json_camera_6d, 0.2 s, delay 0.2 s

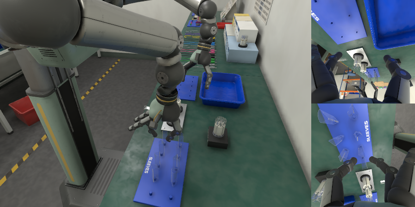R 21 104 654, -7 79 61, -94 -26 23, 30, tips 0 -24 145, 23 103 129, 0 23 147, -23 103 129. L 184 -101 932, -20 93 30, 80 33 -50, 105, tips 0 62 145, 23 -102 129, 0 -61 147, -23 -102 129. Base. Camera 568, -3 -81 -58
{"right": {"position": [0.021, 0.104, 0.654], "rotation": [-0.337, 0.558, -0.758, -0.939, -0.257, 0.229], "gripper": 0.030, "thumb": [0.000, -0.024, 0.145], "index": [0.023, 0.103, 0.129], "middle": [0.000, 0.023, 0.147], "ring": [-0.023, 0.103, 0.129]}, "left": {"position": [0.184, -0.101, 0.932], "rotation": [0.562, -0.142, 0.815, 0.803, 0.329, -0.496], "gripper": 0.105, "thumb": [0.000, 0.062, 0.145], "index": [0.023, -0.102, 0.129], "middle": [0.000, -0.061, 0.147], "ring": [-0.023, -0.102, 0.129]}, "base": [0.000, 0.000, 0.000]}

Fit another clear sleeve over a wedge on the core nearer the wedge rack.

{"right": {"position": [0.019, 0.109, 0.652], "rotation": [-0.348, 0.556, -0.755, -0.935, -0.264, 0.237], "gripper": 0.030, "thumb": [0.000, -0.024, 0.145], "index": [0.023, 0.103, 0.129], "middle": [0.000, 0.023, 0.147], "ring": [-0.023, 0.103, 0.129]}, "left": {"position": [0.184, -0.101, 0.932], "rotation": [0.562, -0.142, 0.815, 0.803, 0.329, -0.496], "gripper": 0.106, "thumb": [0.000, 0.063, 0.145], "index": [0.023, -0.102, 0.129], "middle": [0.000, -0.061, 0.147], "ring": [-0.023, -0.102, 0.129]}, "base": [0.000, 0.000, -0.001]}
